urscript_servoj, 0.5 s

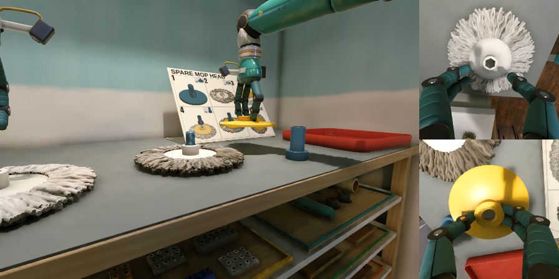R joints -47 137 76 58 -68 90 -155, 577 -455 98, 0 0 -100, 94 -33 0, 44, tips 0 -32 145, 12 29 146, -12 29 146. L joints 122 46 -66 91 -84 102 -107, 526 46 100, 2 2 -100, -100 0 -2, 64, tips 0 41 145, 12 -40 147, -12 -40 146. Torso joints 330. Base. Camera 165 -52 111, 82 -55 -14, -56 -83 0
servoj([-0.8216, 2.3900, 1.3261, 1.0108, -1.1892, 1.5683, -2.7047]) # right
rq_move(167) # right
set_thumb([0.000, -0.032, 0.145]) # right
set_index([0.012, 0.029, 0.146]) # right
set_middle([-0.012, 0.029, 0.146]) # right
servoj([2.1219, 0.8087, -1.1497, 1.5914, -1.4688, 1.7718, -1.8743]) # left
rq_move(125) # left
set_thumb([0.000, 0.041, 0.145]) # left
set_index([0.012, -0.040, 0.147]) # left
set_middle([-0.012, -0.040, 0.146]) # left
set_torso([0.330])
set_base([0.000, 0.000, 0.0000])

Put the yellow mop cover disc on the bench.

servoj([-0.9225, 2.4342, 1.2856, 0.7468, -1.1364, 1.5364, -2.9442]) # right
rq_move(196) # right
set_thumb([0.000, -0.015, 0.140]) # right
set_index([0.012, 0.016, 0.143]) # right
set_middle([-0.012, 0.016, 0.143]) # right
rq_move(124) # left
set_thumb([0.000, 0.042, 0.145]) # left
set_middle([-0.012, -0.041, 0.147]) # left
